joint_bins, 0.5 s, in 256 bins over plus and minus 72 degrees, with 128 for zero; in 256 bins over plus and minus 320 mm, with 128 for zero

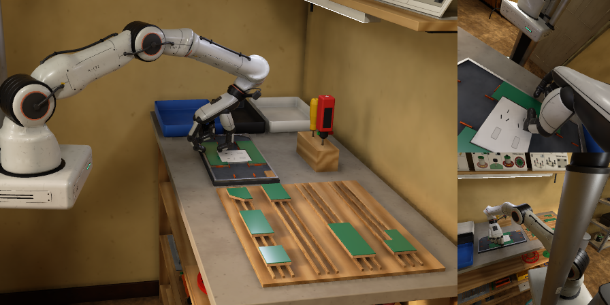R joints -35 64 50 -34 129 158, 529 352 23, -1 -7 -100, -98 -17 2, 20, tips 24 37 155, 24 93 157, 9 64 89, -14 61 80, -32 60 72. Torso joints 554. Base. Camera 531 -1602 726, 3 94 -34, 100 -2 3

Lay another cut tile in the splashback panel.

128 128 128 128 128 128 48 128 128 128 128 130 128 128 127 134 128 126 131 128 127 132 128 128 128 128
